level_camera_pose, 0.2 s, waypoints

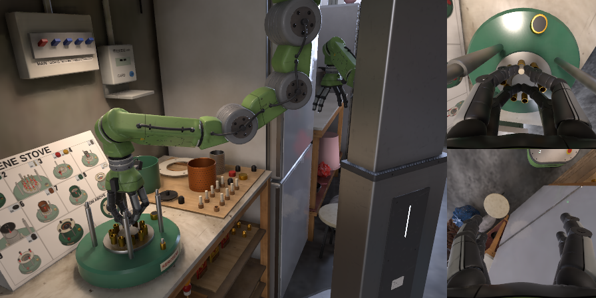R 471 315 1445, 0 100 0, -91 0 -41, 126, tips 18 -74 147, 18 74 147, -18 74 147, -18 -74 147. L -267 446 753, 0 100 0, 97 0 -26, 3, tips 18 9 146, 18 -10 146, -18 -5 145, -18 5 145. Base. Camera 542, -1 33 95, 100 4 0
R618579611500600500409500459126t500500500i500500500m500500500r500500500 L433612438500600500597500474003t500500500i500500500m500500500r500500500 B500500500

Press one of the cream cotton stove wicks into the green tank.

L433611438500600500597500474011t500505500i500496500m500496500r500504500
